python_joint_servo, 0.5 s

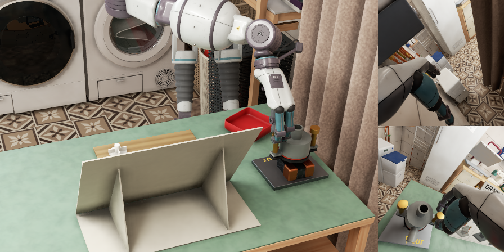R joints 97 19 -86 77 49 -67 61, 880 44 145, -1 1 -100, 100 6 -1, 23, tips 23 36 153, 34 79 154, 9 80 154. L joints 34 46 37 87 49 -95 -27, 572 775 199, 0 0 -100, -100 0 0, 119, tips 21 13 152, 30 -130 154, 6 -130 154. Torso joints 515. Camera 2231 -368 1035, -84 11 -53, 12 99 2
right.servo_j([1.695, 0.340, -1.508, 1.342, 0.852, -1.171, 1.071])
right.gripper.move(0.023)
right.move_thumb(0.023, 0.036, 0.153)
right.move_index(0.034, 0.079, 0.154)
right.move_middle(0.009, 0.080, 0.154)
left.servo_j([0.599, 0.804, 0.641, 1.515, 0.852, -1.657, -0.474])
left.gripper.move(0.119)
left.move_thumb(0.021, 0.013, 0.152)
left.move_index(0.030, -0.130, 0.154)
left.move_middle(0.006, -0.130, 0.154)
torso.move(0.515)

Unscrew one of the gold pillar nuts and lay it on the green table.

right.servo_j([1.686, 0.108, -1.478, 1.098, 0.736, -1.712, 1.815])
right.move_thumb(0.022, 0.034, 0.154)
right.move_index(0.033, 0.077, 0.155)
right.move_middle(0.009, 0.077, 0.155)
left.servo_j([0.601, 0.805, 0.643, 1.518, 0.854, -1.660, -0.472])
torso.move(0.514)
